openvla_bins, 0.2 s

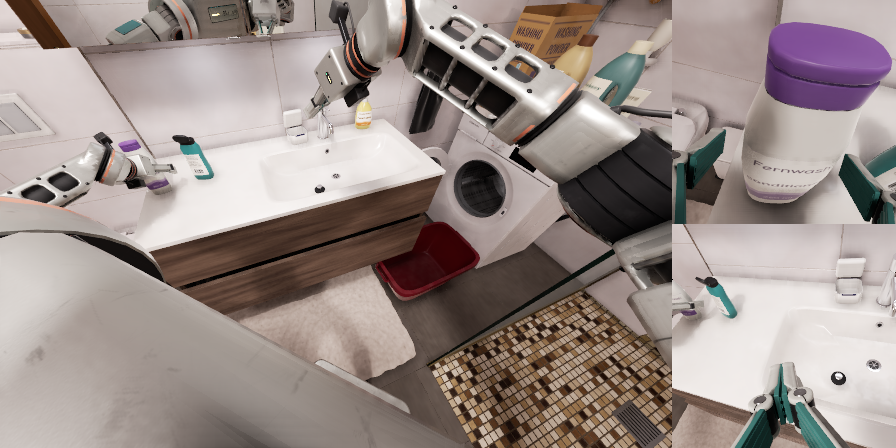R -58 -266 525, -54 4 84, 70 -54 48, 0. L -622 -168 760, -32 -12 94, 91 -30 27, 115. Head 24 49. Camera 1364, 0 -66 -75

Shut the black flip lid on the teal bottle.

128 128 128 128 128 128 0 129 127 122 128 128 128 204 128 128
